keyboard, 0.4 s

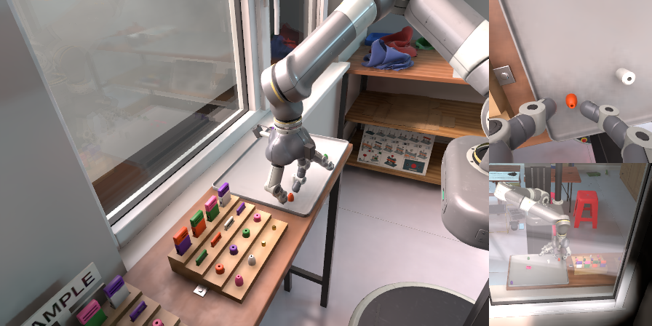R 72 512 627, 3 100 3, 72 -4 69, 28, tips 0 -29 176, 30 124 157, 0 22 178, -30 125 157. Camera 552, -5 56 83, 100 8 0

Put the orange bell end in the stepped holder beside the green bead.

> f1 w1 x16 thumb 0 5 -3 index 0 -4 3 middle 0 -12 -4 ring 0 -2 1
